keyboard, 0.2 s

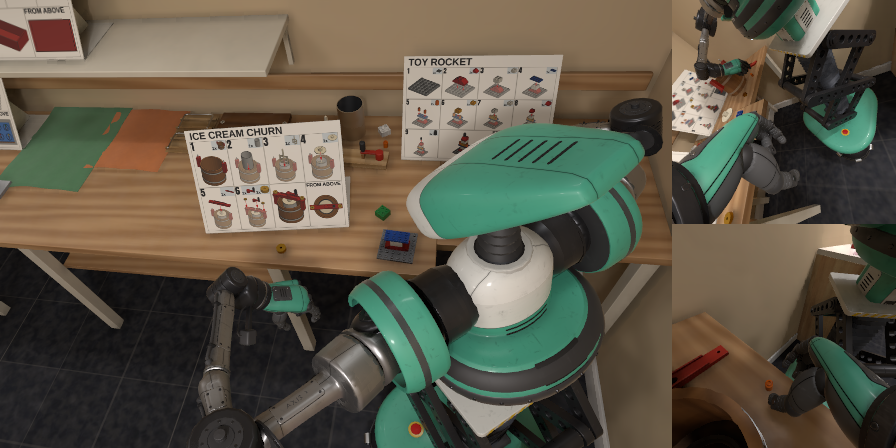R 364 1015 717, 49 87 9, 19 0 -98, 29, tips 15 16 125, 15 77 125, 7 43 74, -9 40 66, -21 39 59. L -198 954 456, 0 100 0, -97 0 -26, 29, tips 15 -16 124, 15 -77 125, 6 -43 74, -10 -40 66, -22 -39 59. Base. Camera 1076, -10 79 60, 99 12 0

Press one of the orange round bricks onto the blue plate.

R> x1
